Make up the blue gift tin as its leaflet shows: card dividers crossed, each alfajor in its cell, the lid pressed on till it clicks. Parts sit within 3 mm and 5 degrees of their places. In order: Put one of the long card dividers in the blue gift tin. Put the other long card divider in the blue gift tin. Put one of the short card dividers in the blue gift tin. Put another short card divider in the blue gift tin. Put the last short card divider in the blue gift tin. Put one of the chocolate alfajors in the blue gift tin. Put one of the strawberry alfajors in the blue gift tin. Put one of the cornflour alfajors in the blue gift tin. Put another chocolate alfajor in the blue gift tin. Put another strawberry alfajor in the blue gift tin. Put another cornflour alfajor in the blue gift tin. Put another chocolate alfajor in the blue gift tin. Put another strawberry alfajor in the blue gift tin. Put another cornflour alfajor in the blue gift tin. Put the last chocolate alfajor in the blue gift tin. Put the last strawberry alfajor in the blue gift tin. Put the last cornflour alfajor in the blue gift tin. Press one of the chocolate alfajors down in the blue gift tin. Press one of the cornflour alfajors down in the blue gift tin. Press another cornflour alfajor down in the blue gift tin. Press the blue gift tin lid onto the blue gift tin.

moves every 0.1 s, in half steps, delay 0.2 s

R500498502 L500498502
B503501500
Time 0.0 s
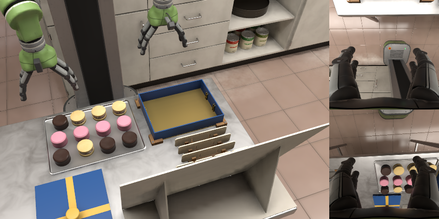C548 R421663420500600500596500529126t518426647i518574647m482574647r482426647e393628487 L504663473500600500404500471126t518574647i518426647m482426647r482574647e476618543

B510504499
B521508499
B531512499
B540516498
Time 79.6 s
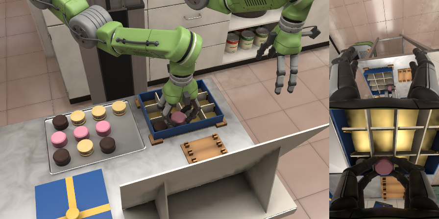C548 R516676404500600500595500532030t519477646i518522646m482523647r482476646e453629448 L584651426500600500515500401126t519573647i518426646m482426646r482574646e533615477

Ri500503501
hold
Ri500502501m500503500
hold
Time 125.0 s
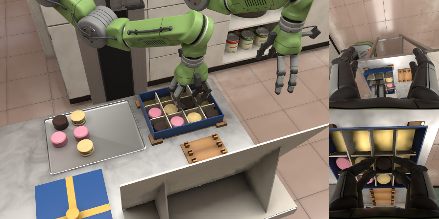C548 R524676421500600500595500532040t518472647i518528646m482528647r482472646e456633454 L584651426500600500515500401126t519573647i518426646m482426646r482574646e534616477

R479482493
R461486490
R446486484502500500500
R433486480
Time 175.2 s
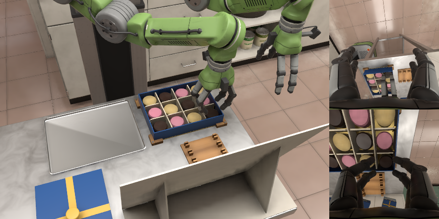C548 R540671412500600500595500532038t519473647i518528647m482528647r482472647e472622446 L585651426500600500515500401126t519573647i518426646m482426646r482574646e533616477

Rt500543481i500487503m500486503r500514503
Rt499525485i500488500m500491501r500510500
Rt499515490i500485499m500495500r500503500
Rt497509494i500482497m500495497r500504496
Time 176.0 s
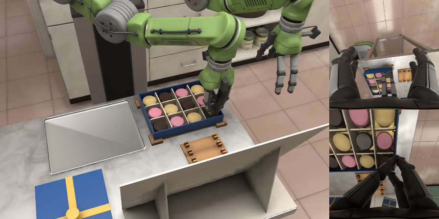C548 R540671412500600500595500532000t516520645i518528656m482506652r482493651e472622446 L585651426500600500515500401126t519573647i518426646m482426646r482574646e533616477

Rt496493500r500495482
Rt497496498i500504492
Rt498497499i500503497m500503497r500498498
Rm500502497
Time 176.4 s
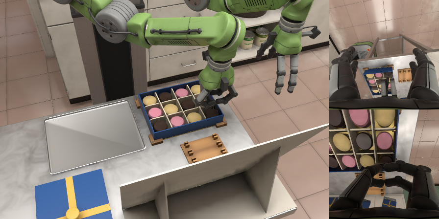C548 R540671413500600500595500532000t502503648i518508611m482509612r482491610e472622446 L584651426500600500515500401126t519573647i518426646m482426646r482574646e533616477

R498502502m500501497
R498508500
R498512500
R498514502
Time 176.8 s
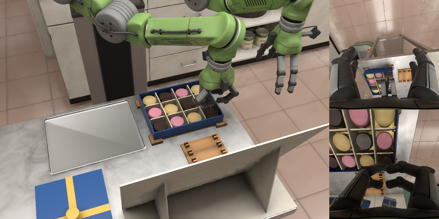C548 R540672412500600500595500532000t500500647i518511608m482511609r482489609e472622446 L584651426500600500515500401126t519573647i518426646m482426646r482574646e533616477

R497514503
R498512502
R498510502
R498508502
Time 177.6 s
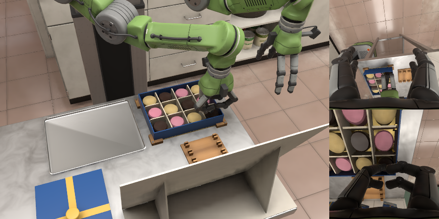C548 R541677412500600500595500532000t500500647i518511608m482511608r482489609e472623446 L584651426500600500515500401126t519573647i518426646m482426646r482574646e533616477

R495504503
R493504505t500498501
R491504506
R490504508
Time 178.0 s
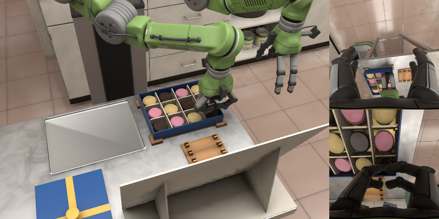C548 R541678412500600500595500532000t500501646i518511608m482511608r482489609e472623446 L584651426500600500515500401126t519573647i518426646m482426646r482574646e534616477

R488502510t500497502
R488502508500500500500t500496502
hold
R495500503t501495502
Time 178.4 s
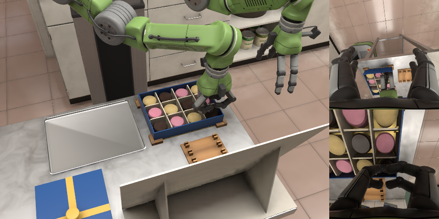C548 R539678413500600500595500532000t500502646i518511608m482511608r482489609e470625447 L585651426500600500515500401126t519573647i518426646m482426646r482574646e533616477

R497490503
R498478502t501495502
R505470495t500499501
R508474491t500502499
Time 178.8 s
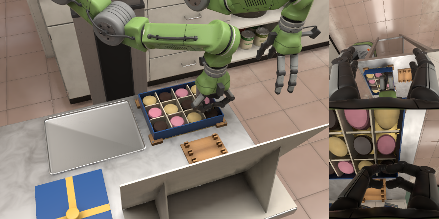C548 R539677414500600500595500532000t500499647i518511608m482511608r482489609e470625447 L584651426500600500515500401126t519573647i518426646m482426646r482574646e534616477

R505484495
R500494498
hold
hold
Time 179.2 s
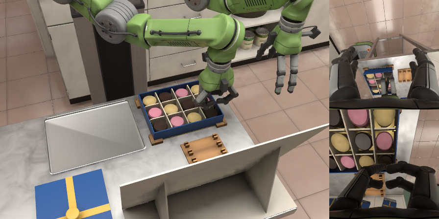C548 R540672412500600500595500532000t501499647i518511608m482511608r482489609e472623446 L584651426500600500515500401126t519573647i518426646m482426646r482574646e533616477

hold
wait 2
R490498500
R478498497
R464498494
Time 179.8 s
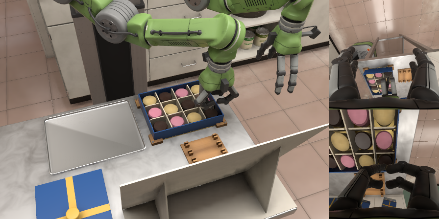C548 R540672412500600500595500532000t501500647i518511608m482511608r482489609e472622446 L584651426500600500515500401126t519573647i518426646m482426646r482574646e533616477

R457502493
R459508491
R464514494
R471514494
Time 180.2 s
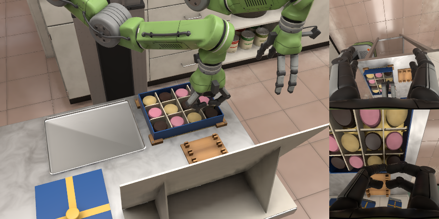C548 R533673411500600500595500532000t501500647i518511608m482511608r482489609e467626446 L584651426500600500515500401126t519573647i518426646m482426646r482574646e533616477

R477510495
R486508499
R494510501
R498510502
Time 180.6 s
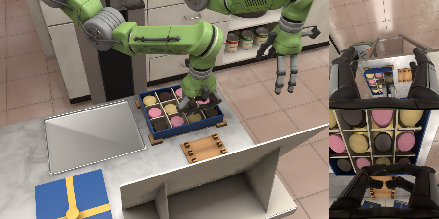C548 R528676409500600500595500532000t501500647i518511608m482511608r482489609e463630447 L585651426500600500515500401126t519573647i518426646m482426646r482574646e534616477

R498510502
hold
R497504503
Rt500500501
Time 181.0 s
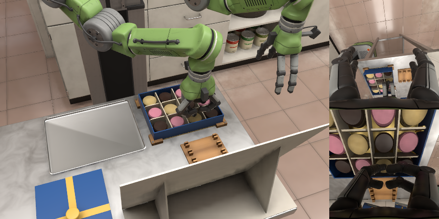C548 R528678409500600500595500532000t500500646i518511608m482511608r482489609e462630447 L584651426500600500515500401126t519573647i518426646m482426646r482574646e534616477

R499504506
R498504508t500500501
R498504510
R498504510
R500504510
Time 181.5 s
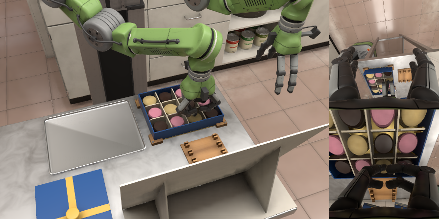C548 R528678410500600500595500532000t500501646i518511608m482511608r482489609e462631447 L584651426500600500515500401126t519573647i518426646m482426646r482574646e534616477

R498504508t501498501
hold
R497496503t501497502
R495488503
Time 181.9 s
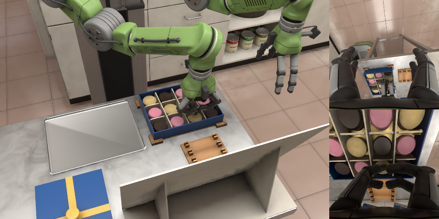C548 R528678411500600500595500532000t500502646i518511608m482511608r482489609e462631448 L584651426500600500515500401126t519573647i518426646m482426646r482574646e534616477

R495478497
R494474491t500500499
R494478489t500501499
R494486489
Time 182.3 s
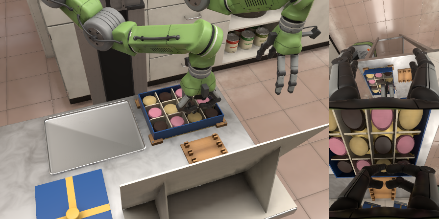C548 R528675410500600500595500532000t501499648i518511608m482511608r482489609e462630448 L585651426500600500515500401126t519573647i518426646m482426646r482574646e534616477

hold
R498496500
hold
hold
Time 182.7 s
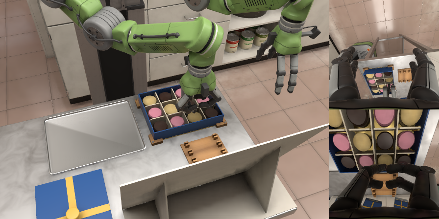C548 R527672408500600500595500532000t501500647i518511608m482511608r482489609e463629446 L584651426500600500515500401126t519573647i518426646m482426646r482574646e534616477

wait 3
R486498507
R475498513
R459500522
R449502528
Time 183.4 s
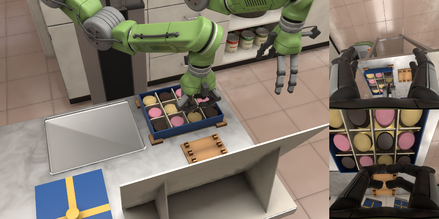C548 R527672409500600500595500532000t501500647i518511608m482511608r482489609e462629447 L585651426500600500515500401126t519573647i518426646m482426646r482574646e533616477

R447508530
R453514527
R461514520
R470510516
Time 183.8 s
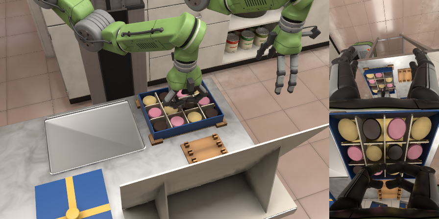C548 R517673414501600500595499532000t501500647i518511608m482511608r482489609e454634451 L584651426500600500515500401126t519573647i518426646m482426646r482574646e534616477

R481510510
R491512504
R495514503
R498512502
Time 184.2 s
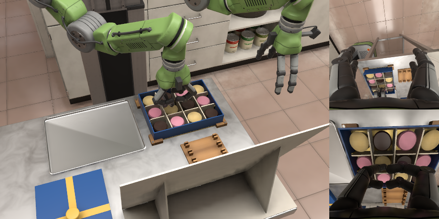C548 R511676417500600500595500532000t501500647i518511608m482511608r482489609e448638454 L584651426500600500515500401126t519573647i518426646m482426646r482574646e534616477

hold
hold
R499504504t500499501
R503504505
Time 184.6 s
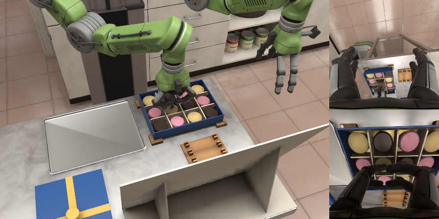C548 R511678417500600500595500532000t500501646i518511608m482511608r482489609e447638455 L584651426500600500515500401126t519573647i518426646m482426646r482574646e534616477

R503504505
R503504507
R503504507
R503504507t501498501
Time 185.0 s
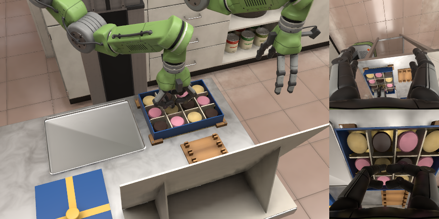C548 R511678418500600500595500532000t500501646i518511608m482511608r482489609e448638455 L584651426500600500515500401126t519573647i518426646m482426646r482574646e534616477

hold
hold
R497498503
R497490503
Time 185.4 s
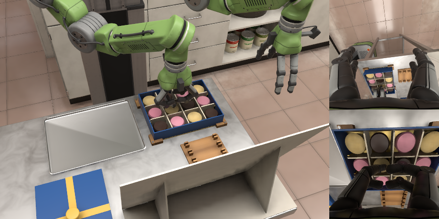C548 R512678418500600500595500532000t500500646i518511608m482511608r482489609e449638455 L584651426500600500515500401126t519573647i518426646m482426646r482574646e534616477

R494480501
R489472496
R487478493t500501500
R487486493
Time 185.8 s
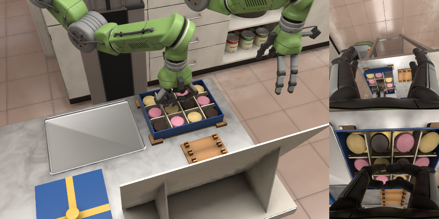C548 R512676418500600500595500532000t501499647i518511608m482511608r482489609e448638455 L585651426500600500515500401126t519573647i518426646m482426646r482574646e534616477

R491492496
hold
hold
hold
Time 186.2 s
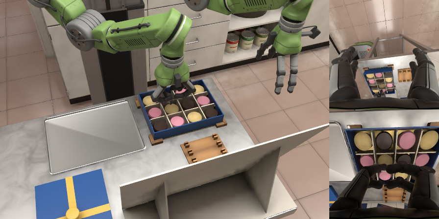C548 R510672417500600500595500532000t501500647i518511608m482511608r482489609e448636454 L584651426500600500515500401126t519573647i518426646m482426646r482574646e534616477

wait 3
Rt500496501i500501504m500501504r500499504
Rt505478506i500509521m500510521r500490521
Rt510454507i500533537m500534537r500466537
Rt514441501i500550534m500550534r500450534
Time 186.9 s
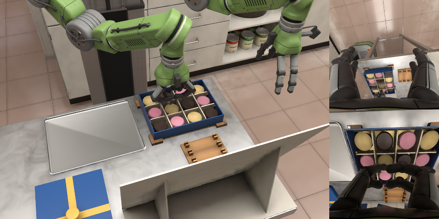C548 R510672417500600500595500532000t501498648i518512610m482511610r482489611e448636454 L584651426500600500515500401126t519573647i518426646m482426646r482574646e534616477

Rt512449495i500553518m500553518r500447517
Rt507469493
Rt505485495i500517498m500517498r500483498
Ri500506499
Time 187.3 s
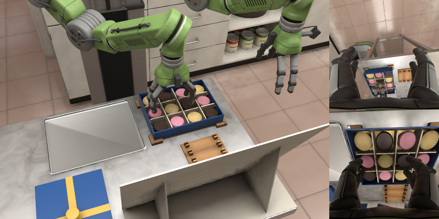C548 R510672417500600500595500532112t515436650i518564648m482564648r482436648e448636454 L584651426500600500515500401126t519573647i518426646m482426646r482574646e534616477

hold
R496494499
R495488497498496500500
R485488485500490500500t500507500i500494500m500494500r500506500
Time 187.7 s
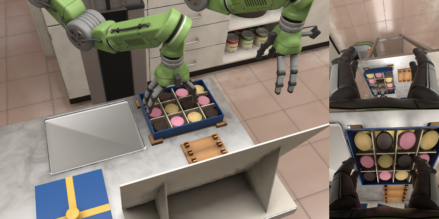C548 R510672417500600500595500532126t519427647i518574646m482574646r482426646e448636454 L584651426500600500515500401126t519573647i518426646m482426646r482574646e534616477

R472490468500482500500t500512500i500488500m500488500r500512500
R459492450500474500500t500511500i500488500m500488500r500512500
R452494439500468500500t500509500i500489500m500489500r500511500
R444492429500464500500t500506500i500489500m500488500r500512500
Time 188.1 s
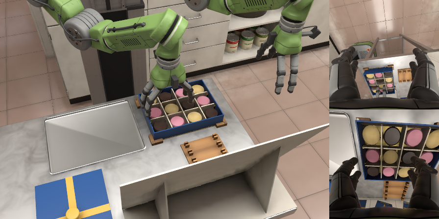C548 R506670412500600500591500541114t519435647i518566647m482565647r482435647e447634453 L585651426500600500515500401126t519573647i518426646m482426646r482574646e534616477

R437496421500458500500t500505500i500489500m500488500r500512500
R432498414498454500500t500505500i500489500m500488500r500512500
R430496414498454500500t500506500i500489500m500488500r500512500
R430496414498454500500t500507500i500489500m500488500r500512500
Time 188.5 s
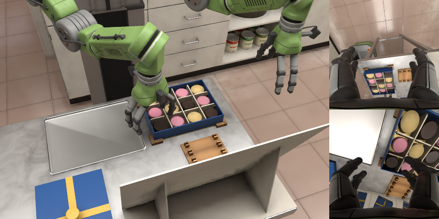C548 R494669395500600501575499566093t519444647i518553647m482552647r482448647e443632448 L584651426500600500515500401126t519573647i518426646m482426646r482574646e534616477

R432498414498454502500t500508500i500489500m500488500r500512500
R433498412498454502500t500509500i500488500m500488500r500512500
R432498414498454500500t500509500i500488500m500494500r500506500
R430496414498454500500t500509500i500495500m500495500r500505500
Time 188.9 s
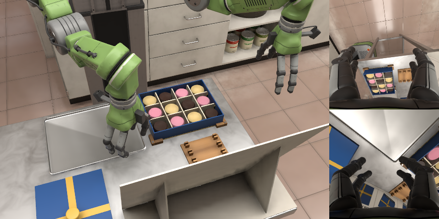C548 R480669376500600501548499588072t519452647i518540647m482538647r482462647e439628439 L584651426500600500515500401126t519573647i518426646m482426646r482574646e534616477

R430496414498454500500t500510500i500495500m500496500r500504500
R431496412498454500500i500499500m500499500r500501500
R432496414498454502500t500504499i500490498m500492498r500508498
R436496417498456502500t500502500i500498500m500499500r500501500
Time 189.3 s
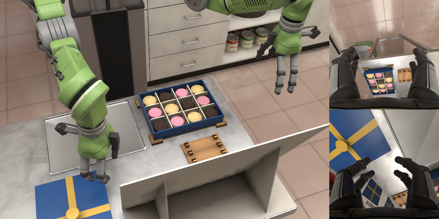C548 R465669356501600501515499599052t519464647i518532647m482531647r482468647e436623427 L584651426500600500515500401126t519573647i518426646m482426646r482574646e534616477

R439498422498458500500t500503499i500497499m500497499r500503499
R449498434496464499500t500509498i500492498m500491498r500509498
R459496450496474499500t500501500i500502500m500501500r500499500
R472496468498482500500t500501501m500503501r500497501
